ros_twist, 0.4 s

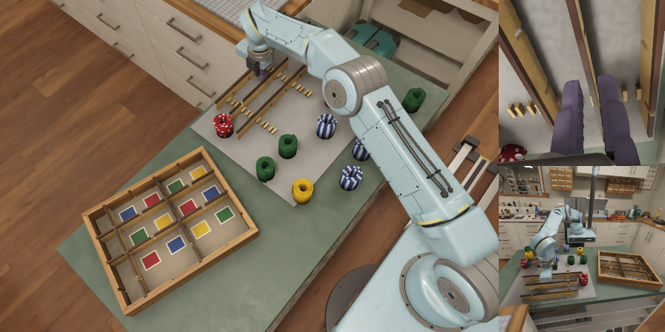R 741 -204 89, 0 0 -100, 100 0 0, 12. Base. Camera 259 311 910, 34 -29 -89, -75 -66 -7

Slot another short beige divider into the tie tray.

twist: {linear: {x: 0.001, y: -0.003, z: -0.064}, angular: {x: 0.00, y: 0.00, z: 0.00}}
gripper: {position: 0.012}
cmd_vel: {linear: {x: 0.000, y: 0.000}, angular: {z: 0.000}}
